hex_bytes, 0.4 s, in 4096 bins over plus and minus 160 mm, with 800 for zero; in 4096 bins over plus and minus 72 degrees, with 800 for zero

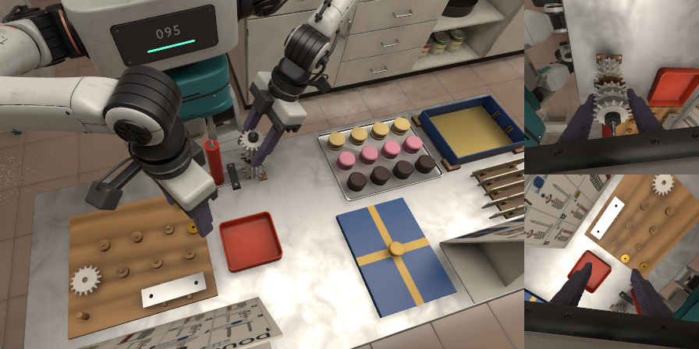R -111 497 220, 0 100 0, -71 0 70, 72. L -13 590 415, -38 91 -20, 47 0 -88, 56. Base. Camera 1573, 2 86 51, 100 -2 0

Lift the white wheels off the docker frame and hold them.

7FF8087F98148017FE6F47C87FC782800800800A26800800800
